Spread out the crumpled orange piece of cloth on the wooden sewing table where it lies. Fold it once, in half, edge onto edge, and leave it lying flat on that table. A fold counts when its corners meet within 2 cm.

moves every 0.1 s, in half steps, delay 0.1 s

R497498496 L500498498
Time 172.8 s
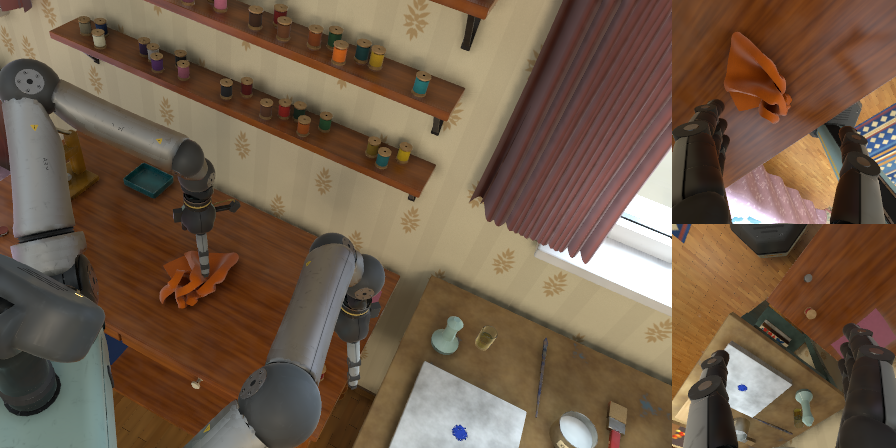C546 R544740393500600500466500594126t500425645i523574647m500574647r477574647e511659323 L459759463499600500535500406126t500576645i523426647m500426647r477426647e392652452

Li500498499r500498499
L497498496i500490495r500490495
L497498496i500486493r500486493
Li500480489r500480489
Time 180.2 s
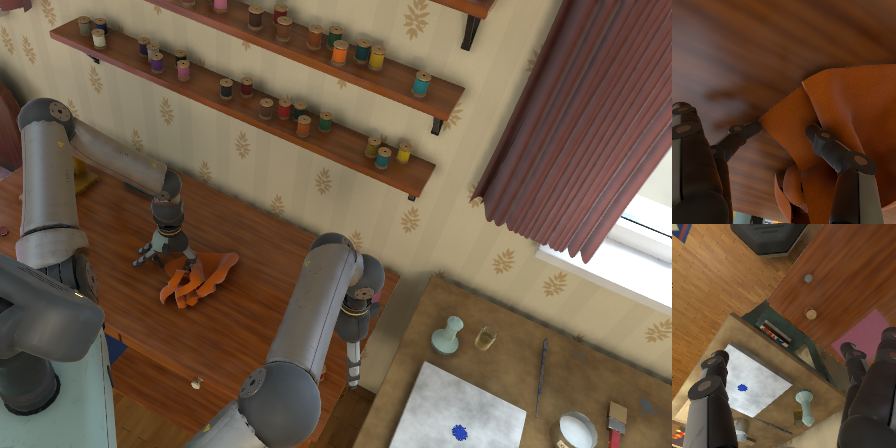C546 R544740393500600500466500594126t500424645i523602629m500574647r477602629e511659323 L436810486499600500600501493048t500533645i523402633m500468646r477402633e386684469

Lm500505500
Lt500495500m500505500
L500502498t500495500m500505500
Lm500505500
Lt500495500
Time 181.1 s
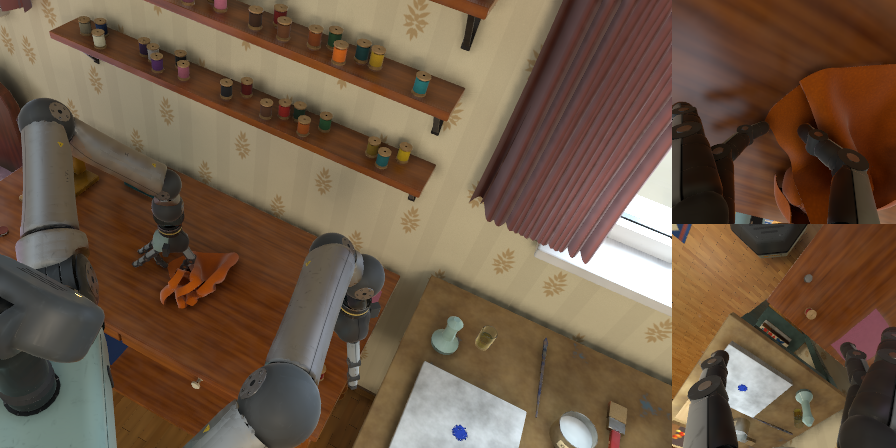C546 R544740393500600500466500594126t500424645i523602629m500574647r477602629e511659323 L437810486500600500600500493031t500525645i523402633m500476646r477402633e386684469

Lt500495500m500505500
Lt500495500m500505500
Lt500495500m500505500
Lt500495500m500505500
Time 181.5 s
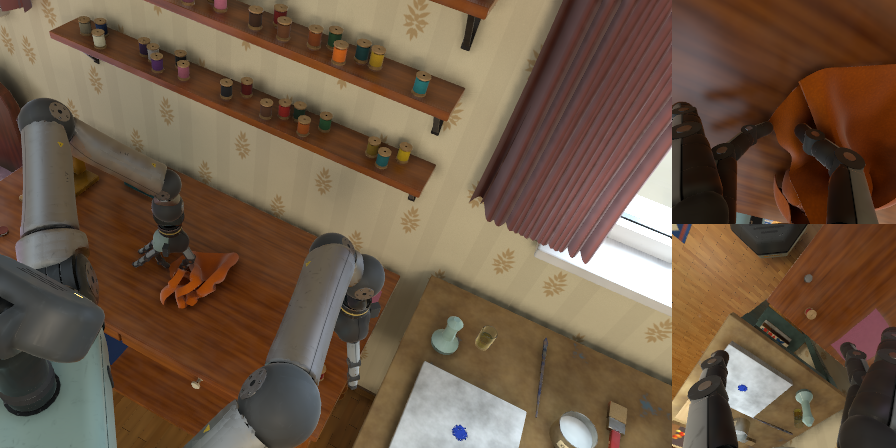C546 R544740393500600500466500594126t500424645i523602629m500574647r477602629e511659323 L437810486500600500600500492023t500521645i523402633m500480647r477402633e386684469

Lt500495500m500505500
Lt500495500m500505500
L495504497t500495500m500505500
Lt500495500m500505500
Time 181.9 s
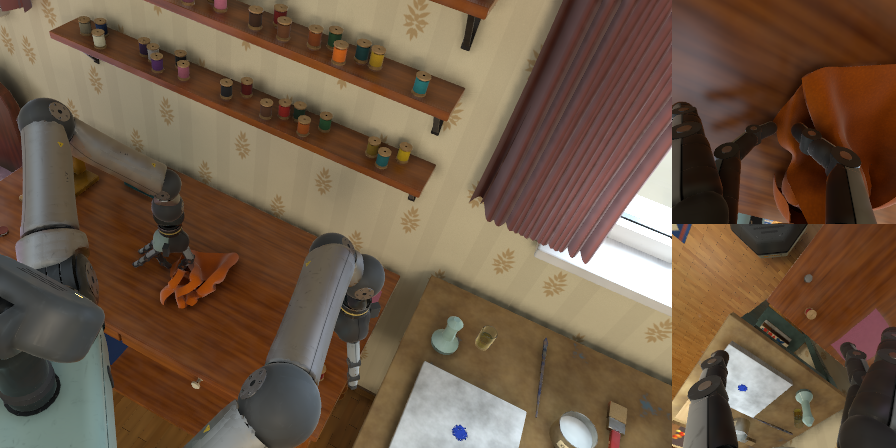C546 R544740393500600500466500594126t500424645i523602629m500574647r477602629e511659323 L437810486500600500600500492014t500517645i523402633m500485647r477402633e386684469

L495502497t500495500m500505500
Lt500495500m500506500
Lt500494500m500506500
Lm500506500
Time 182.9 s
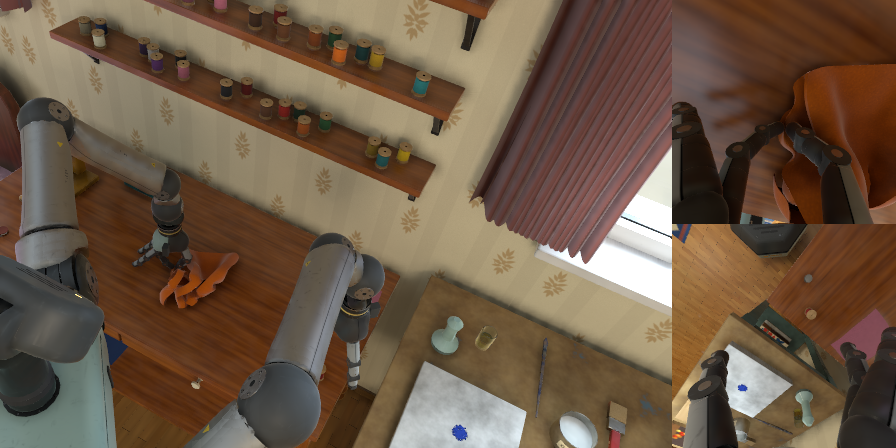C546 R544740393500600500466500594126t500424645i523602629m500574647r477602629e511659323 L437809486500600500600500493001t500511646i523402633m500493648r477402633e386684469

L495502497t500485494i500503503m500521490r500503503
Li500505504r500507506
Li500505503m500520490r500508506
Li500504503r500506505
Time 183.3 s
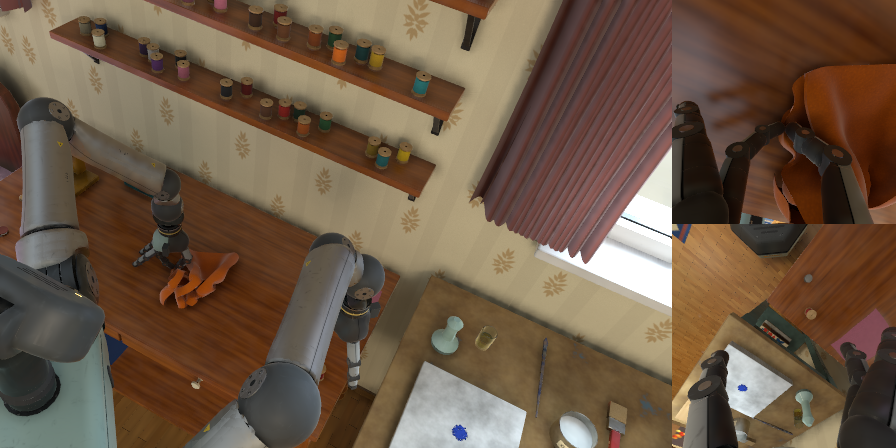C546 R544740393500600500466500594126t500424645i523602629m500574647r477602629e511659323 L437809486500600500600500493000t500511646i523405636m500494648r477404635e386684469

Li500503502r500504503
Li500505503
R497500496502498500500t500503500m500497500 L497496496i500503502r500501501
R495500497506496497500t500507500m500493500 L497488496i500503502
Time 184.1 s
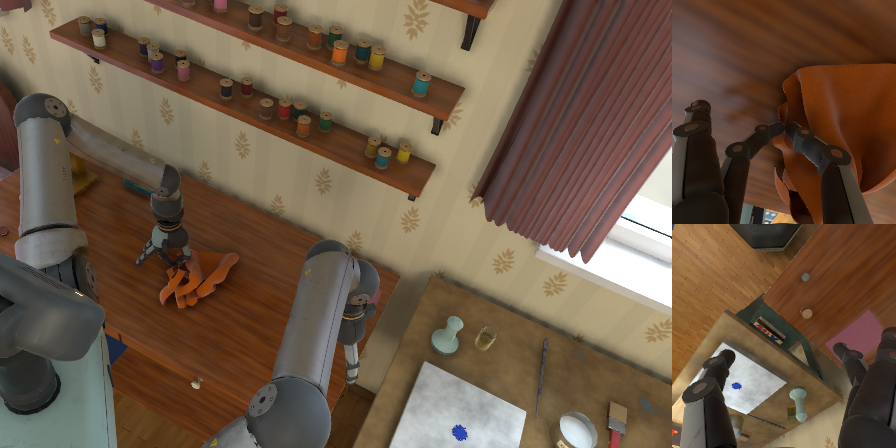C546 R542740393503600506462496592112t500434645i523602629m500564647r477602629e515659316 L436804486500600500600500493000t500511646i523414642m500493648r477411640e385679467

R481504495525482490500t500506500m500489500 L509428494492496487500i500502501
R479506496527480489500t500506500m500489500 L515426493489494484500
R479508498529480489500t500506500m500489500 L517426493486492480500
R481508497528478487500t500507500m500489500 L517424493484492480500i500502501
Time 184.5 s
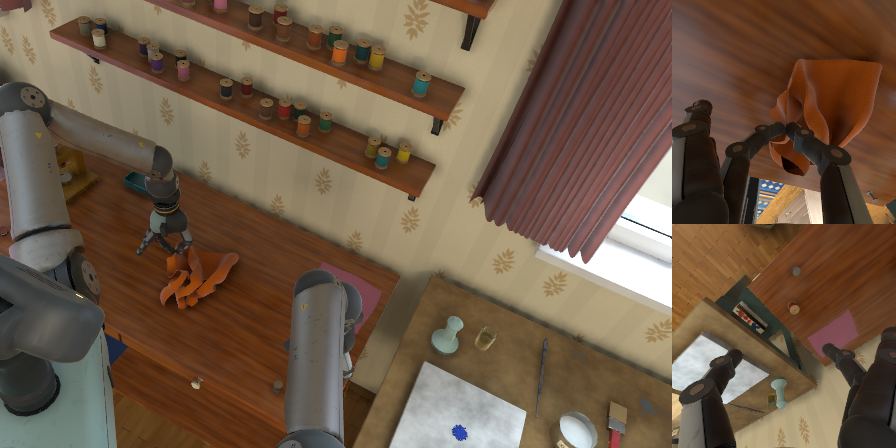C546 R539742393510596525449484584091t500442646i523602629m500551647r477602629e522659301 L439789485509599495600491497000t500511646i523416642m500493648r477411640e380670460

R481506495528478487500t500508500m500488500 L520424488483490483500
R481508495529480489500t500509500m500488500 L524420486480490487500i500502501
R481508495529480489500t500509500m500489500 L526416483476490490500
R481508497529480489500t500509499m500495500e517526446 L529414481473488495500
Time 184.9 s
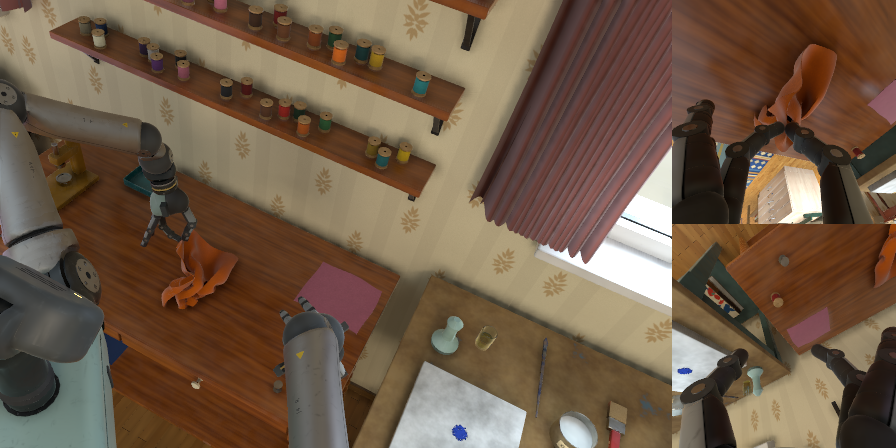C546 R535744393513588546434473570071t500449646i523602629m500538647r477602629e528664286 L444772482522596483598479506000t500510646i523417643m500493648r477411640e374665453

R481510497527480489500t500509500m500495500 L535414478469488497500i500501500
R481508495526480487500t500509500 L536414475467488500500
R483508495526480487500t500509500 L536414473466488502500i500501500
R483508497527480489500t500503500 L534414472466490502500i500503501
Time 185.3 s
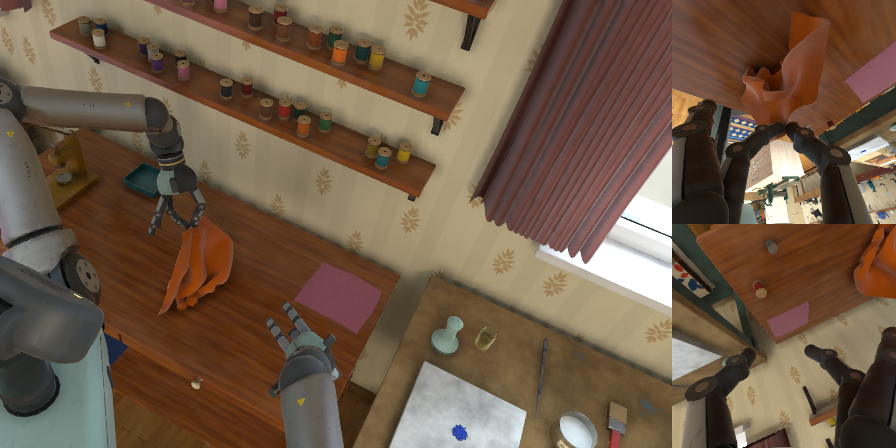C546 R531746393512575565422467553055t500459645i523602629m500531647r477602629e532670275 L451753478527590465596480521000t500510646i523419644m500493648r477411640e375663453

R483508497527480489500t500506499i500498502m500489498r500498502 L534414474466490502500
R483508497527482489500t500501500i500500499m500500499r500500499 L534416474466488504500i500503501
R483508497527482489500t500505500m500501500 L536414471466488502500
R483508497527480489500t500504500 L535412469465490500500
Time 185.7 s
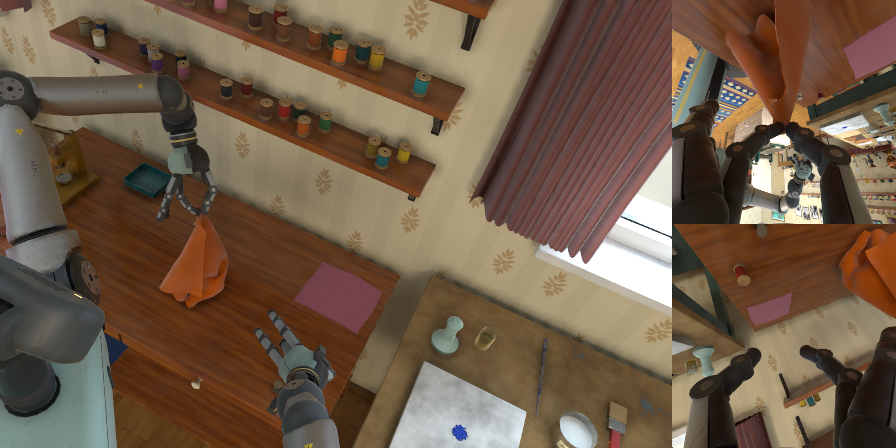C546 R527747394508560579412466534043t500464645i523602630m500525646r477602630e535681265 L459734472529579446594489534000t500510646i523422645m500493648r477411640e381660454

R483508497527480489500i500502498r500502498 L533414470469490499500
R483508497527480489500i500502498r500502498e505554473 L533414470473490499500
R483508497526480487500m500501500e504554477 L533414466477492496500
R483506497526482487500e503554483 L533418466483492493500
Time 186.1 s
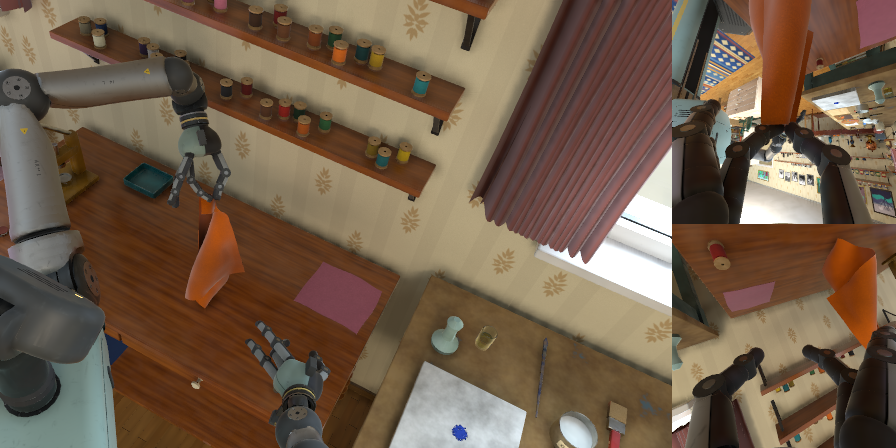C546 R524749394499544590406469514044t500468645i523599633m500529647r477599633e537694257 L468714466534565432590498543000t500510646i523423645m500493648r477411640e384660456

R485508497525482490500i500502498r500502498e502552487 L533420466484492493500
R486508498525482490500 L531418466486492492500
R487508498525482490500i500505495 L533418466486494492500
R487506498525482490500r500502498 L533418466486494492500
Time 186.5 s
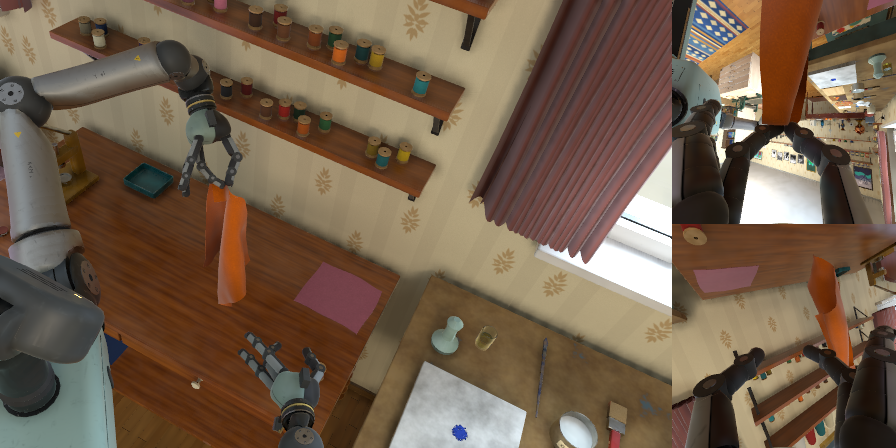C546 R520751394489527596403477496044t500468645i523597634m500530647r477597634e537705254 L475696459541555427587500548000t500509646i523423645m500493648r477411640e382667460

R487506498525484490500i500506495 L533420466486492490500t500487494
R484508499525484490500r500503497 L532420464486492490500
R484508499525482490500i500503498 L530416464486494490500
R486508498525482490500i500502498r500505496 L530418464486494492500
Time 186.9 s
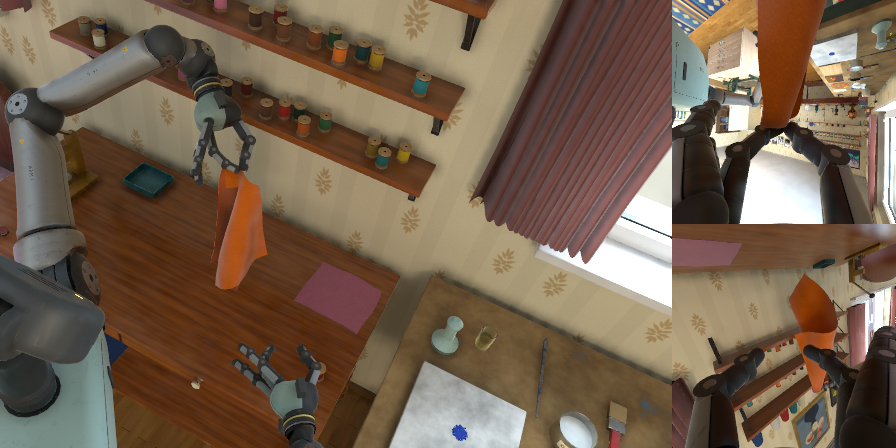C546 R517753394478511597403488480044t500468645i523600631m500530647r477595636e538714254 L483678451548545424585500553000t500509646i523423645m500493648r477411640e384677466

R487508498521484490500 L529428467488492492500
R489504498517488493500 L522444474491494494500
R491502497511492496500i500501499r500504497 L511464484493496495500
R496500499r500504496 L503484491
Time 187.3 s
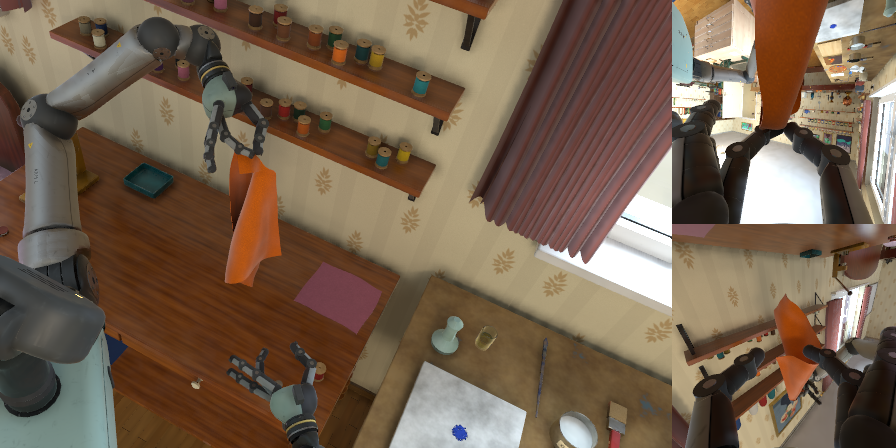C546 R514754394467498594406499467044t500468645i523602630m500530647r477599633e538721257 L490663445553536423582500557000t500509646i523423645m500493648r477411640e388681469

hold
hold
hold
hold
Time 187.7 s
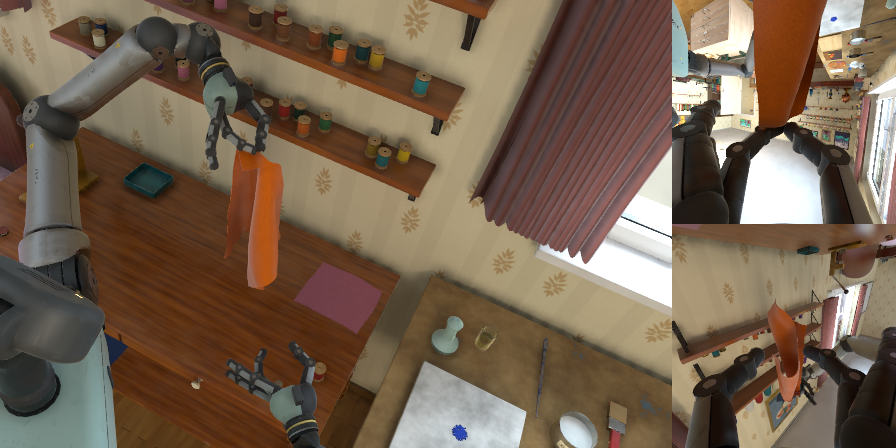C546 R514754395466496594406500466044t500468645i523602629m500530647r477602629e538722258 L490661445554535423582500558000t500509646i523423645m500493648r477411640e389682469

R499498496
L499500496
R497496496
Lt500492496i500498499m500512494r500499499
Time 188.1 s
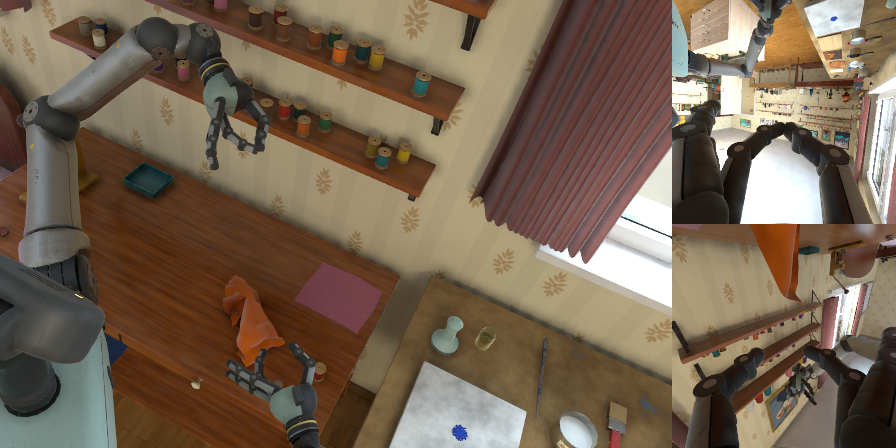C546 R514754394466496594406500466044t500468645i523602629m500530647r477603629e538722257 L490661444554534423582500558000t500507645i523423645m500496647r477411640e389682470

R499498496 Li500496498r500498499
Li500495498
Lt500496498i500501501m500507496r500503502
Lt500498499i500496498m500505498r500499499
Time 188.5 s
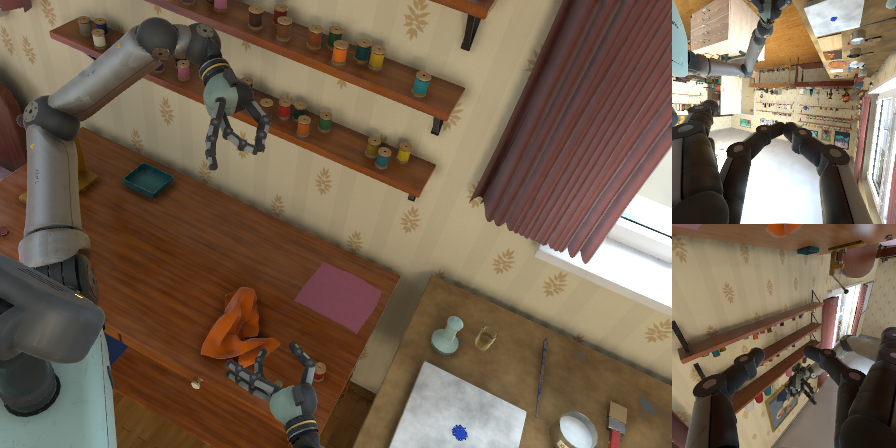C546 R514754394466496594406500466044t500468645i523602629m500530647r477603629e538722257 L490661444554534423582500558000t500507645i523420644m500495647r477410639e389682470

Li500493496r500496497
Lt500498498i500491495m500505497r500495496
Li500493496r500498498
L497502496i500496498
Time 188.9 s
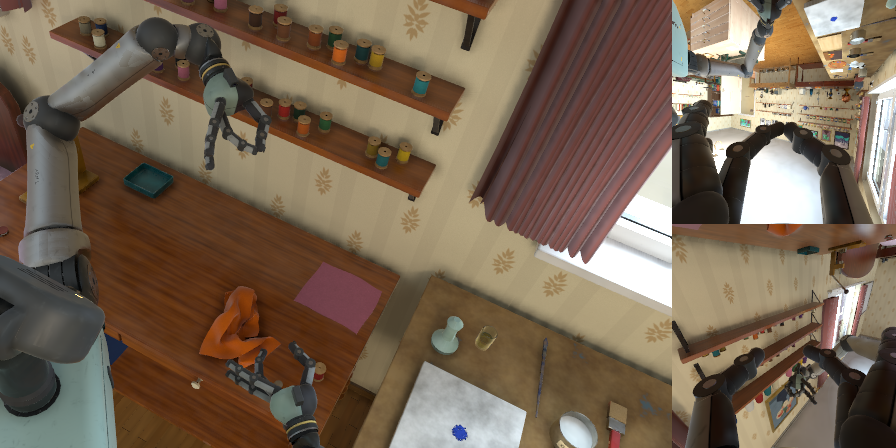C546 R514754394466497594406500466044t500468645i523602629m500530647r477603629e538722257 L490661445554534423582500558000t500508645i523414641m500494647r477408638e389682470

L493520497502502502500t500504499i500495497m500498499r500498498
L488542500505504503500t500515501i500490493m500485501r500493495
L480566501509506505500t500520501i500488491m500477501r500491493
L474586504513506506500t500519501i500490492m500479501r500492494
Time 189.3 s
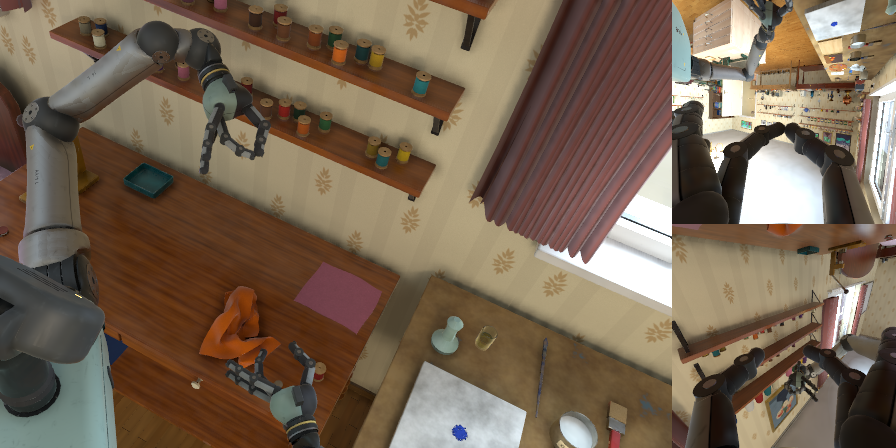C546 R514754394466496594406500466044t500468645i523602629m500530647r477603629e538722257 L489666445553536423582500557002t500512644i523407637m500492646r477406636e388684470

L472594505513506506500t500513500r500495496
L472596505514506508500
L472596505516508507500i500498498r500499499e481504495
L472598505516508507500t500501500e473490486
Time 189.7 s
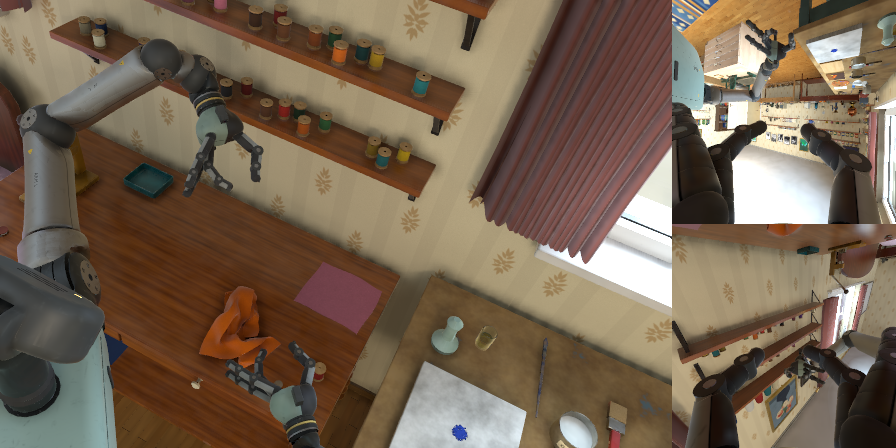C546 R514754394466497594406500466044t500468645i523602629m500530647r477603629e538722257 L484687446548545425585499553040t500529645i523399631m500472647r477398630e385689470

L470596503514506508500t500499500m500501500e466482480
L470596503514506508500t500499500
L470598505514506508500
L472600505514506508500
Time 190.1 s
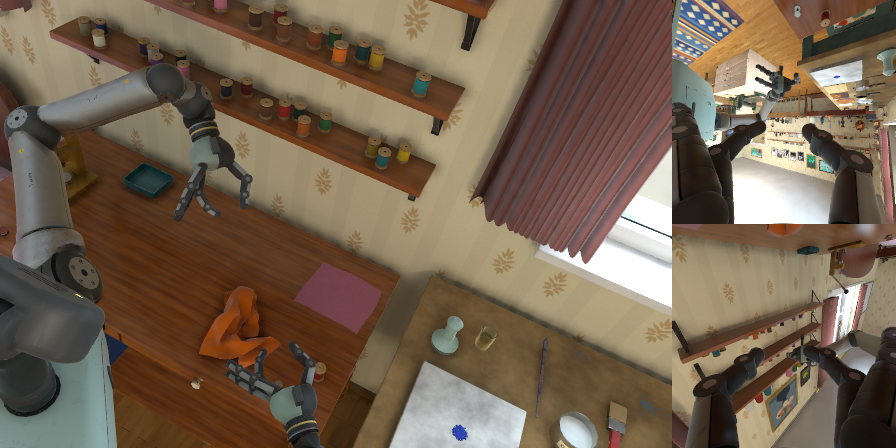C546 R514754394466496594406500466044t500468645i523602629m500530647r477603629e538722257 L478708448541555427588497547041t500530645i523399631m500472647r477398629e378688468

L472600505516506507500
L472598505516508507500
L472596503514508508500
L474598503514506508500
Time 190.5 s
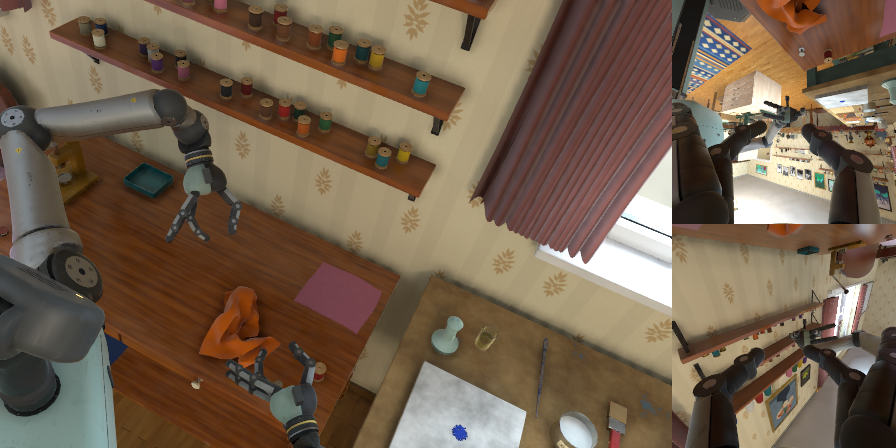C546 R514754394466497594406500466044t500468645i523602629m500530647r477603629e538722257 L472731450534564431591497542040t500530645i523399631m500472647r477398629e375688466

L474598504516506507500
L472596505516506507500
L472598505514506508500
L474596504514506508500
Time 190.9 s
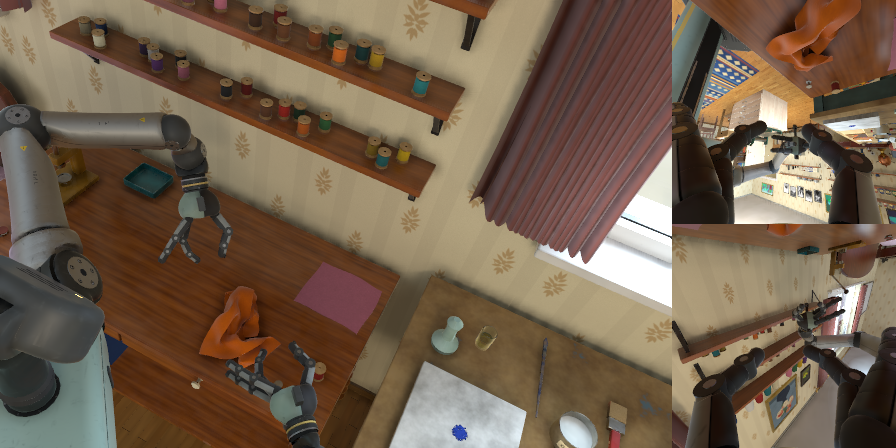C546 R514754394466497594406500466044t500468645i523602629m500530647r477603629e538722257 L466753451527572436593498537040t500530645i523399631m500472647r477398629e376687466

L474596504516506507500
L474592504515506505500
L478574502511506504500
L484552501509504505500
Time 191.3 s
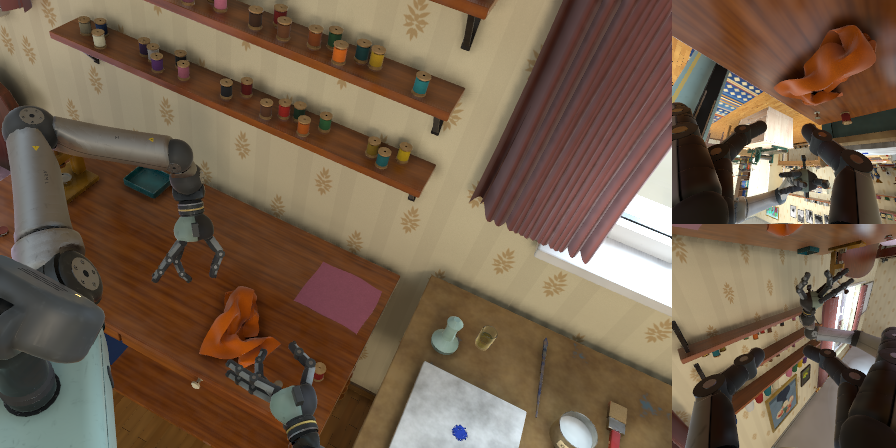C546 R514754394466497594406500466044t500468645i523602629m500530647r477603629e538722257 L461775453520579443595500532040t500530645i523399631m500472647r477398629e378689468

L490526500
L495506497
hold
hold
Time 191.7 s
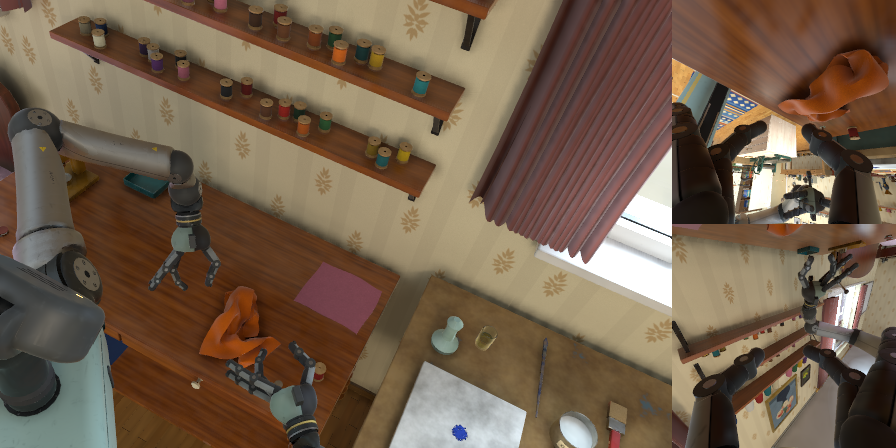C546 R514754394466497594406500466044t500468645i523602629m500530647r477603629e538722257 L458782453517582445595500530040t500530645i523399631m500472647r477398629e380690469

hold
hold
L500498500
hold
hold
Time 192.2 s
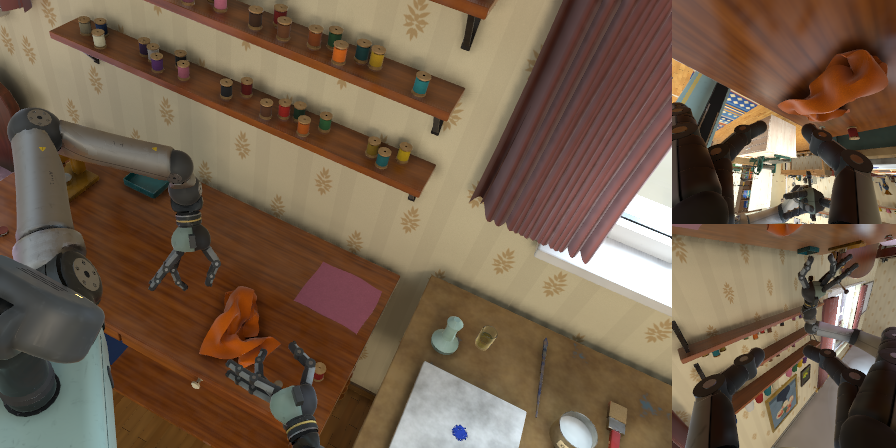C546 R514754394466497594406500466044t500468645i523602629m500530647r477603629e538722257 L459782454517582445595500530040t500530645i523399631m500472647r477398629e380690469

hold
L503496493504506497500
L506496487508514497500
L511498480510524496500
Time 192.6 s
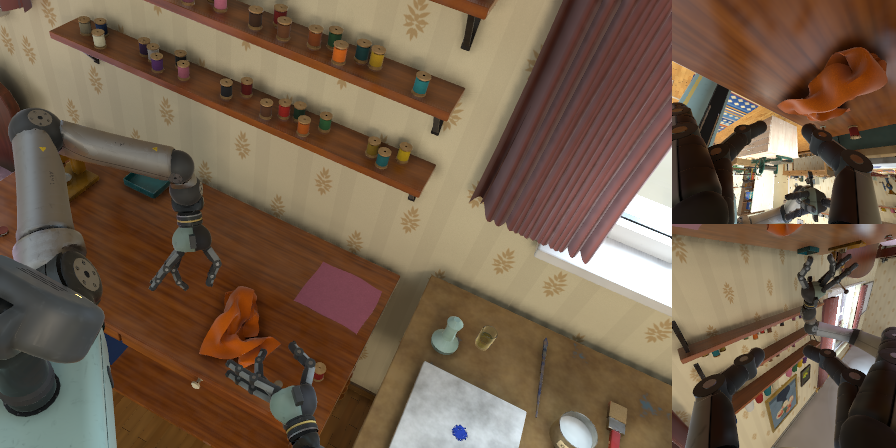C546 R514754394466497594406500466044t500468645i523602629m500530647r477603629e538722257 L459782453517583446596498527040t500530645i523399631m500472647r477398629e380690469

L514498475513530496500
L514498473515532495500
L514498473515534493500
L514498473513534494500
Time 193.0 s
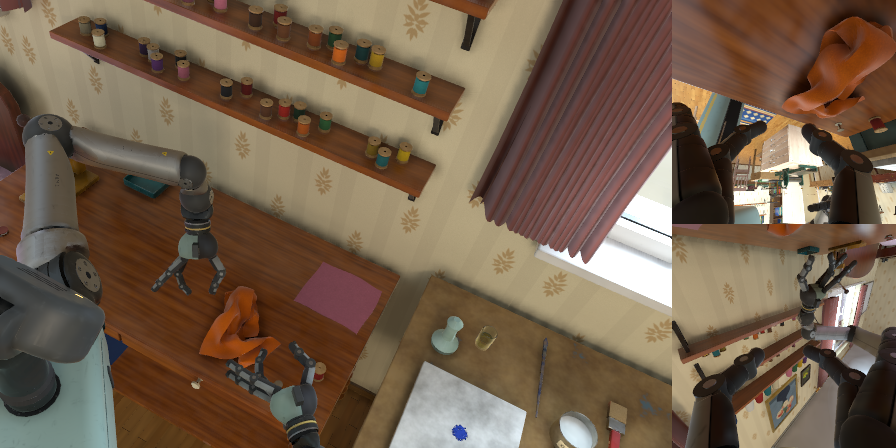C546 R514754394466497594406500466044t500468645i523602629m500530647r477603629e538722257 L462782449508587452600493504040t500530645i523399631m500472647r477398629e384695472

L512498474513530496500
L507498481510520496500
L502498489506510497500
L501498494504506499500
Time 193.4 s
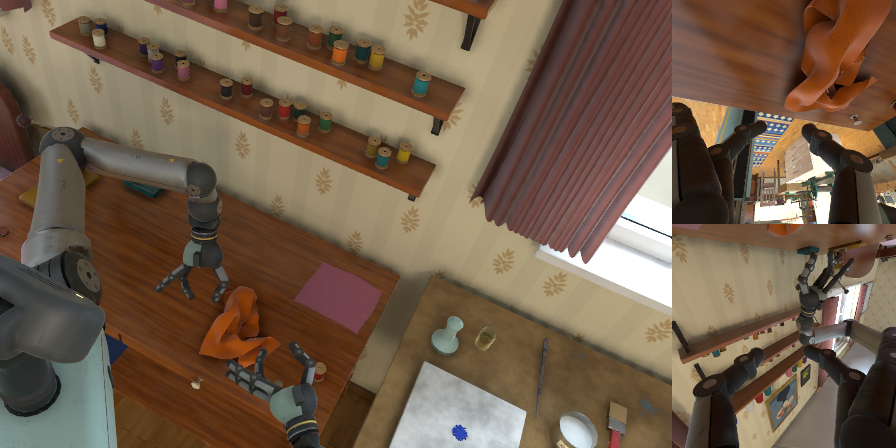C546 R514754394466497594406500466044t500468645i523602629m500530647r477603629e538722257 L464782445503591458598490485040t500530645i523399631m500472647r477398629e389705474

L501498494502504500500
L499498496502502500500
L498498498502502498500e500486498
L497498496502504498500e506470497
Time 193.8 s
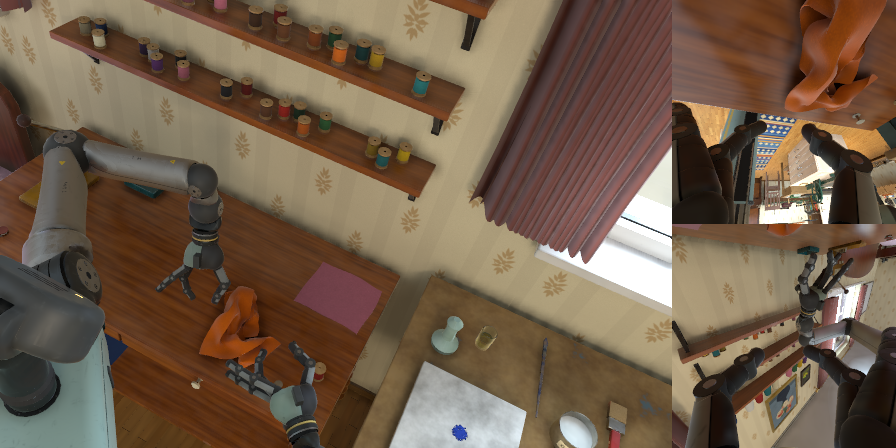C546 R514754394466497594406500466044t500468645i523602629m500530647r477603629e538722257 L465782444502592460598489482040t500530645i523399631m500472647r477398629e390707475

L501498492504508499500e513466502
L506498489504508499500e519476503
L505498491502506500500e518478501
L501498492502506500500
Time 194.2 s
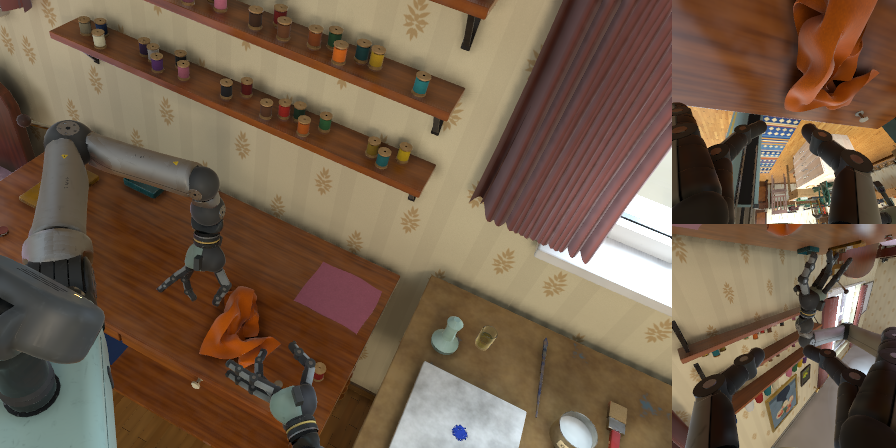C546 R514754394466496594406500466044t500468645i523602629m500530647r477603629e538722257 L465782443501592462597489477040t500530645i523399631m500472647r477398629e392700475

L499498492502506498500
L503498491504508497500
L507498484510520496500
L510500476513530494500
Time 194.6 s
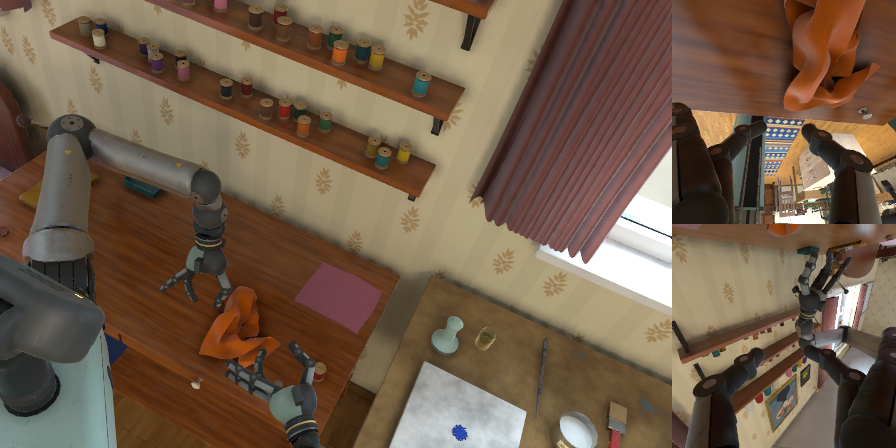C546 R514754394466497594406500466044t500468645i523602629m500530647r477603629e538722257 L466782442500593464595489470040t500530645i523399631m500472647r477398629e395696475

L513504471513532494500
L513506471515532493500e552458495
L513510471515532493500e556464494
L514512473513532494500e556468494
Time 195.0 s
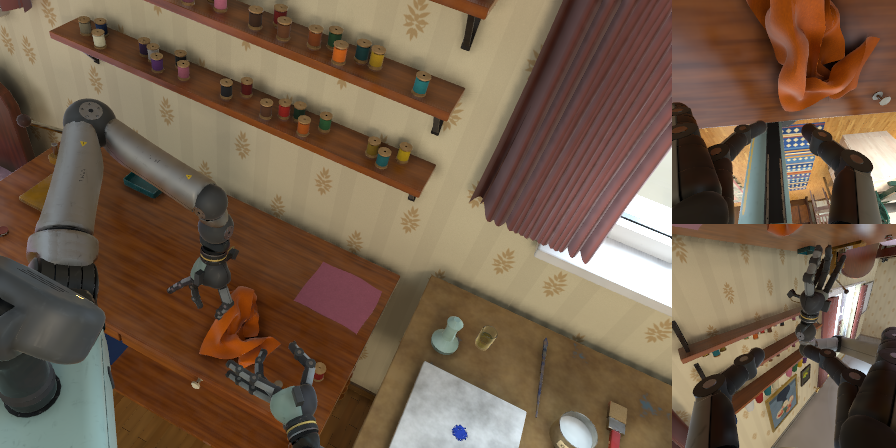C546 R514754394466496594406500466044t500468645i523602629m500530647r477603629e538722257 L469784437496597475584490446040t500530645i523399631m500472647r477398629e405684474

L514512473513534494500e559468492
L512516474515534491500e561470487
L512518474515532491500
L514520473513532494500
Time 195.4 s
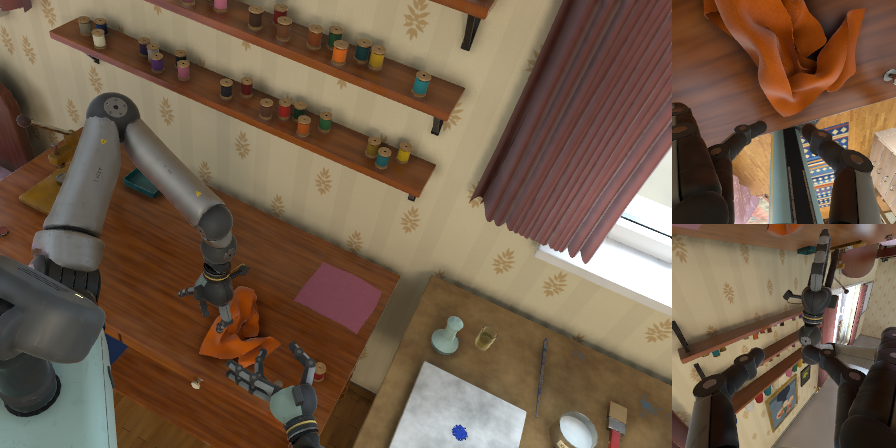C546 R514754394466496594406500466044t500468645i523602629m500530647r477603629e538722257 L472788432496599487567493426040t500530645i523399631m500472647r477398629e418677472

L512522474513532494500
L512520476513530494500
L509514480511524494500
L503510485507516495500
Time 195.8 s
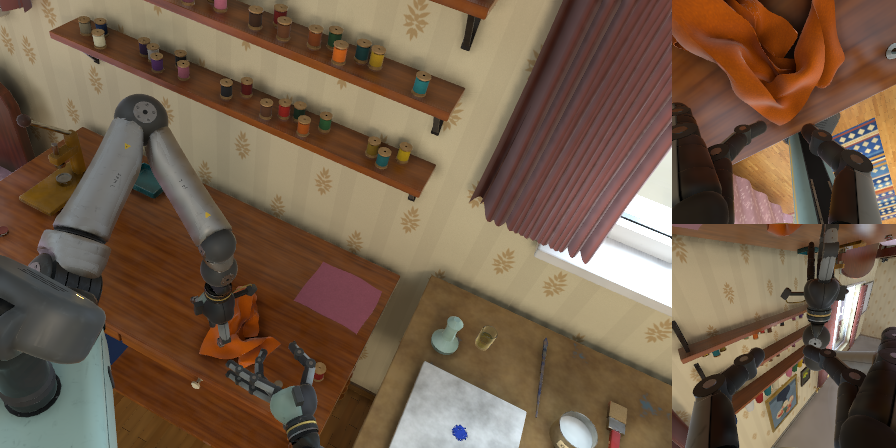C546 R514754394466496594406500466044t500468645i523602629m500530647r477603629e538722257 L475792427498600498547499412040t500530645i523399631m500472647r477398629e433673467

L501504492
hold
L498498500500500500500
hold
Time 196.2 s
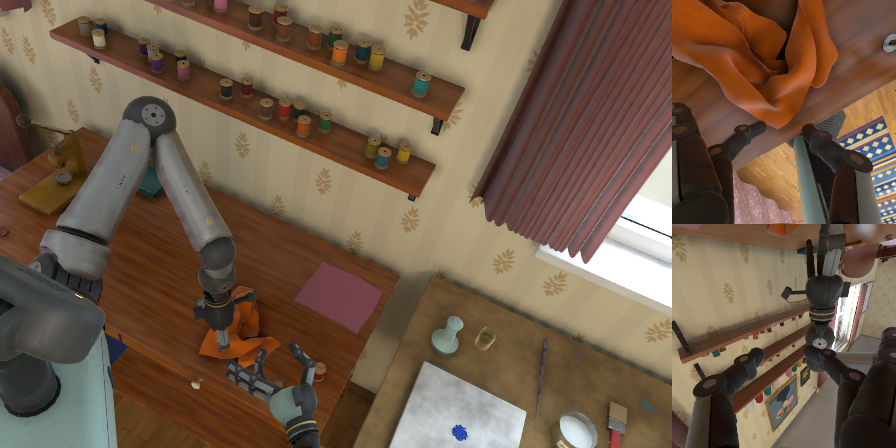C546 R514754394466496594406500466044t500468645i523602629m500530647r477603629e538722257 L476793426500600500543500410040t500530645i523399631m500472647r477398629e437672466

hold
L498510502502494500500
L495522507502488500500
L494536511500484500500
L494544513500480500500
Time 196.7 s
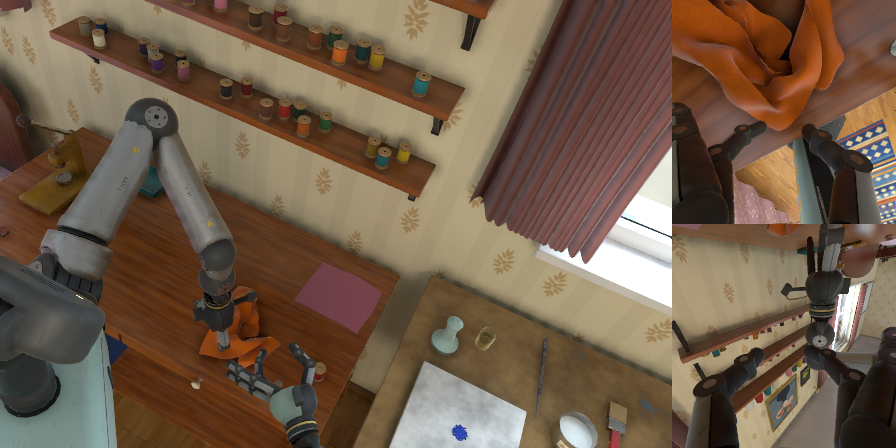C546 R514754394466496594406500466044t500468645i523602629m500530647r477603629e538722257 L476796427500600501547500411040t500530645i523399631m500472647r477398629e438674466

L495542509500484500500
L496534503
L498524500502498498500
L498516498
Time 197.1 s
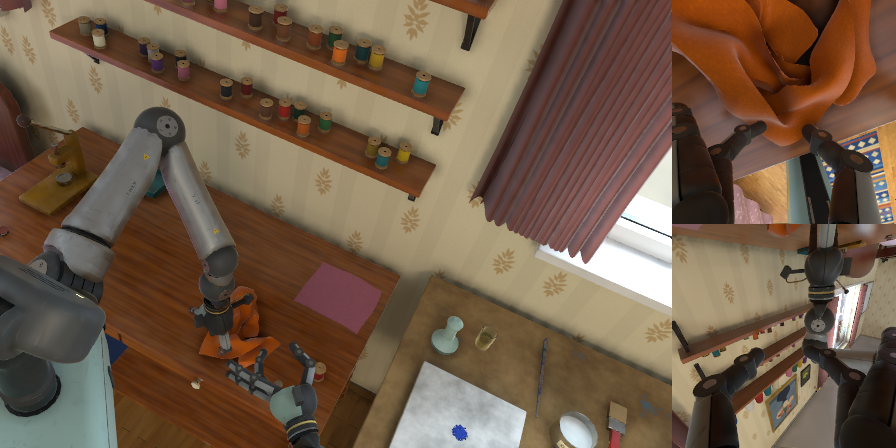C546 R514754394466497594406500466044t500468645i523602629m500530647r477603629e538722257 L475805429500600500555500417040t500530645i523399631m500472647r477398629e441680468

L500508498
L500502498
hold
hold
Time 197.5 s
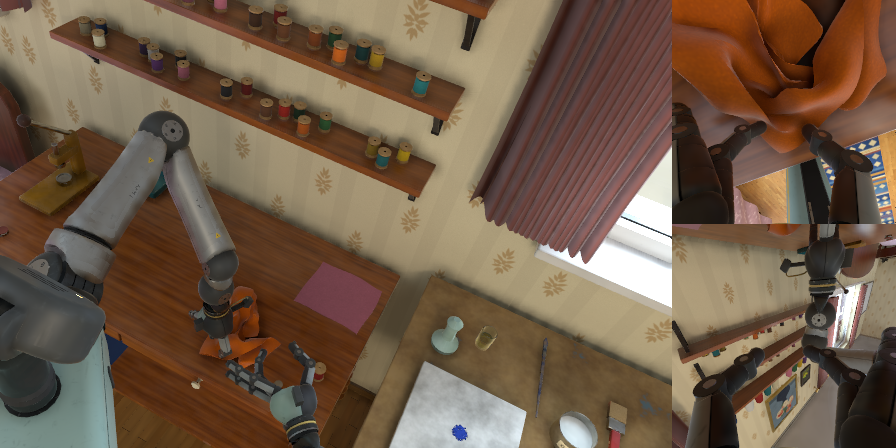C546 R514754394466496594406500466044t500468645i523602629m500530647r477603629e538722257 L475807429500600501556500417040t500530645i523399631m500472647r477398629e443681468

hold
L498502498
L498506498
L500510500
L500510498
L500498498
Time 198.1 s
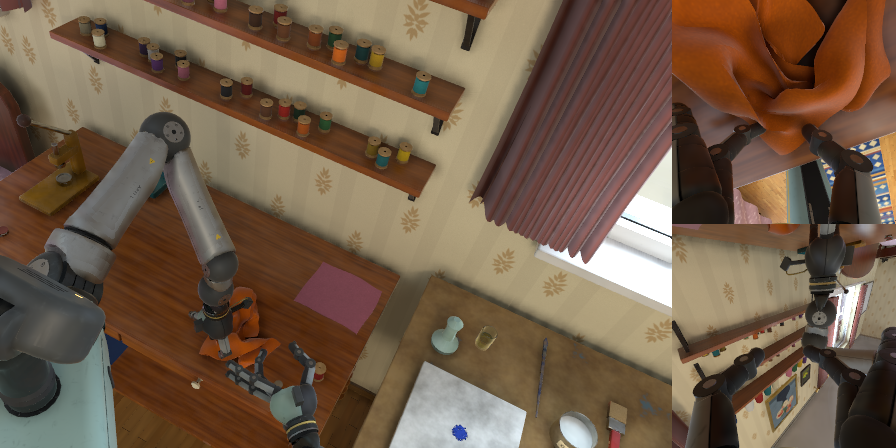C546 R514754394466496594406500466044t500468645i523602629m500530647r477603629e538722257 L475808429500600501556501417040t500530645i523399631m500472647r477398629e443682468

hold
hold
hold
Lm500500499
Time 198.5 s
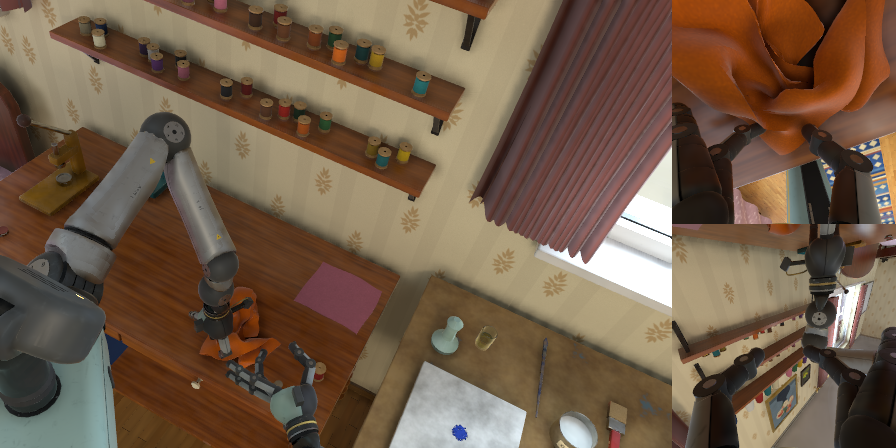C546 R514754394466496594406500466044t500468645i523602629m500530647r477603629e538722257 L475808429500600501556501417040t500530645i523399631m500472647r477398629e443682468

hold
Lt500497500i500498498m500504500
Lt500495500
L498502498t500495500
Lt500495500m500505500
Lt500495500i500498498m500505500
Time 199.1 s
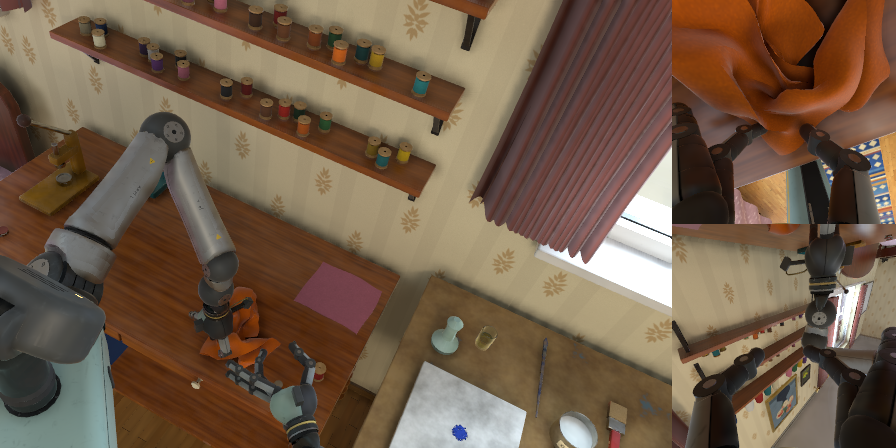C546 R514754394466496594406500466044t500468645i523602629m500530647r477603629e538722257 L475808429500600501556501417034t500526645i523399631m500474647r477398629e443682468

L500504498t500495500m500505500
Lt500495500m500505500
Lt500495500m500505500
L498502500t500495500m500505500
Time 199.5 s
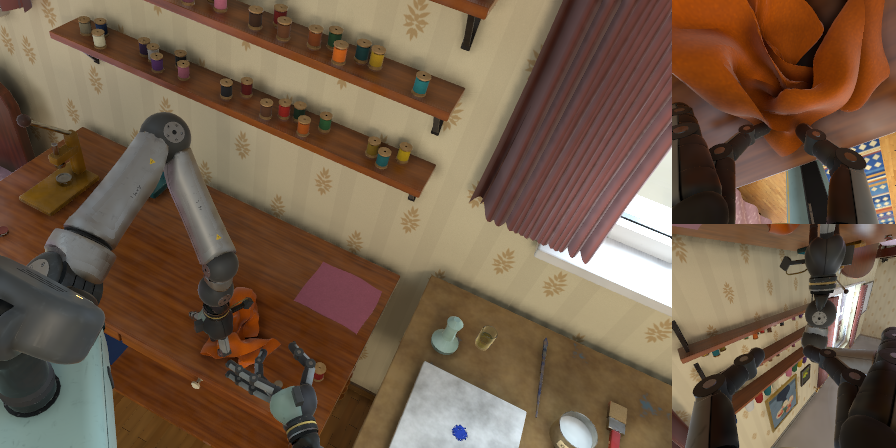C546 R514754394466496594406500466044t500468645i523602629m500530647r477603629e538722257 L475808429500600501556501417026t500522645i523400631m500478646r477398629e444682468

Lt500495500m500505500
Lt500495500m500505500
L498504498t500495500m500505500
Lt500495500m500505500
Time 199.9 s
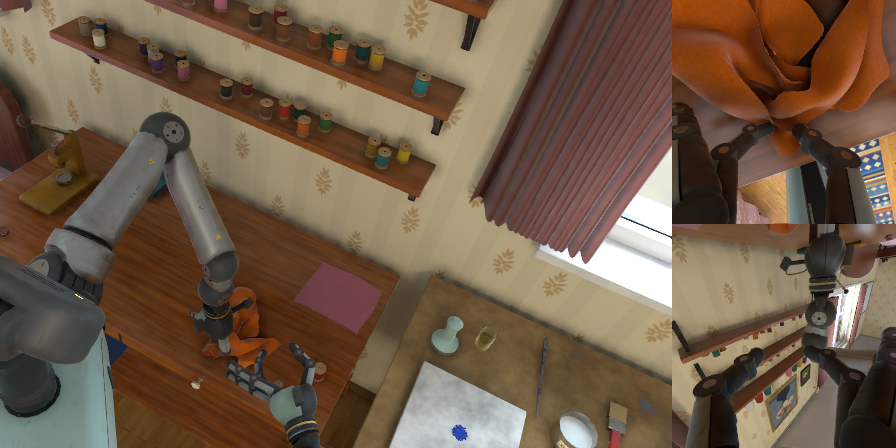C546 R514754394466496594406500466044t500468645i523602629m500530647r477603629e538722257 L475808429501600501556500417018t500518645i523400631m500482647r477398629e443682468

Lt500495500m500505500
Lt500495500m500502500
L498502500t500494500m500500499
Lt500494500
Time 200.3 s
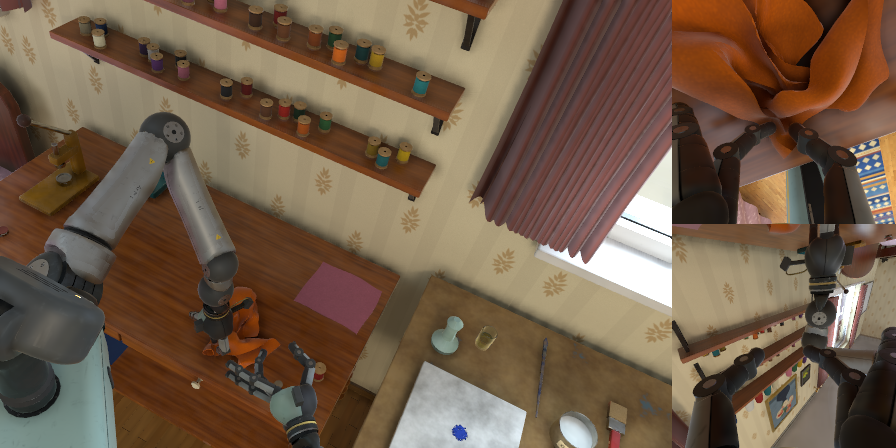C546 R514754394466496594406500466044t500468645i523602629m500530647r477603629e538722257 L475808429501600501556500417013t500514645i523400631m500483647r477398629e443682468

Lt500494500
L498504500t500494499
Lt500494500m500499501
L496504501t500498499m500503500
Lt500494497i500499499m500509497r500503503
Lt500490495i500503502m500516494r500506505
